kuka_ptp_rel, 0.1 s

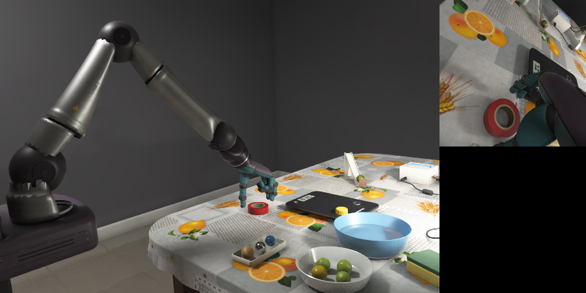R joints 5 39 -17 100 -108 -13 110, 606 -144 788, 1 0 -100, 98 -20 1, 82, tips 15 -2 124, 24 95 126, 7 95 126, -10 40 66, -21 39 59. Torso joints 561. Camera -173 -883 1151, 65 74 -18, 74 -67 -6

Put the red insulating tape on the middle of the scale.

PTP_REL {A1 0.41, A2 0.31, A3 0.43, A4 -0.20, A5 0.44, A6 0.18, A7 -0.60}
